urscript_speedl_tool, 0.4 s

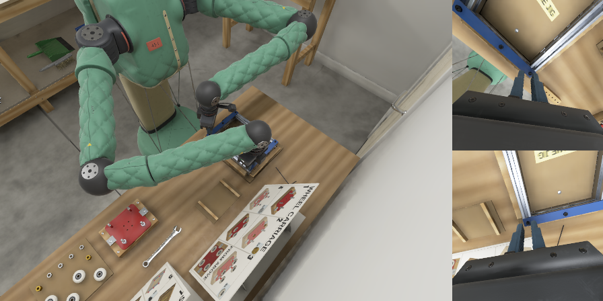R 107 888 445, 0 100 0, 69 0 72, 16. L -50 883 602, 0 100 0, -19 0 -98, 16. Base. Camera 974, 1 87 49, 100 -2 0

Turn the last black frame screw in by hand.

speedl(in_tool([0.000, 0.001, 0.008, -0.01, 0.01, -0.03]), a=5) # right
rq_move(219) # right
speedl(in_tool([-0.010, 0.015, 0.012, 0.00, 0.00, -1.01]), a=5) # left
rq_move(219) # left
set_base([0.000, 0.000, 0.000])
